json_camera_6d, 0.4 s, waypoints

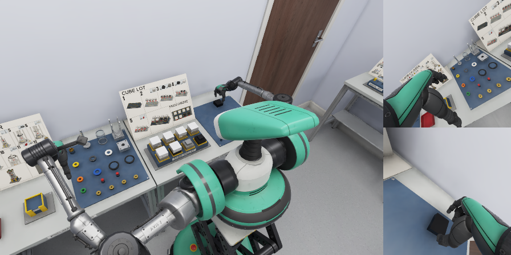R 191 -203 1536, -6 68 73, -54 -63 55, 39, tips 15 10 124, 14 84 125, 7 43 74, -10 41 66, -21 40 59. L -449 128 786, -6 69 72, 50 64 -58, 96, tips 15 12 123, 21 -106 124, 4 -106 125, -13 -107 122, -28 -104 102. Base. Camera 1017, 6 -69 -72
{"right": {"position": [0.191, -0.203, 1.536], "rotation": [-0.840, 0.360, -0.406, -0.539, -0.634, 0.554], "gripper": 0.039, "thumb": [0.015, 0.010, 0.124], "index": [0.014, 0.084, 0.125], "middle": [0.007, 0.043, 0.074], "ring": [-0.010, 0.041, 0.066], "little": [-0.021, 0.040, 0.059]}, "left": {"position": [-0.449, 0.128, 0.786], "rotation": [0.863, -0.327, 0.386, 0.502, 0.643, -0.578], "gripper": 0.096, "thumb": [0.015, 0.012, 0.123], "index": [0.021, -0.106, 0.124], "middle": [0.004, -0.106, 0.125], "ring": [-0.013, -0.107, 0.122], "little": [-0.028, -0.104, 0.102]}, "base": [0.000, 0.000, 0.000]}

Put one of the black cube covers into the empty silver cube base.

{"right": {"position": [0.189, -0.180, 1.561], "rotation": [-0.849, 0.349, -0.396, -0.525, -0.640, 0.561], "gripper": 0.039, "thumb": [0.015, 0.009, 0.124], "index": [0.014, 0.084, 0.125], "middle": [0.007, 0.043, 0.073], "ring": [-0.010, 0.041, 0.066], "little": [-0.022, 0.040, 0.059]}, "left": {"position": [-0.449, 0.128, 0.786], "rotation": [0.863, -0.327, 0.386, 0.502, 0.643, -0.579], "gripper": 0.096, "thumb": [0.015, 0.012, 0.123], "index": [0.021, -0.106, 0.124], "middle": [0.004, -0.106, 0.125], "ring": [-0.013, -0.107, 0.122], "little": [-0.028, -0.104, 0.102]}, "base": [0.000, 0.000, 0.000]}
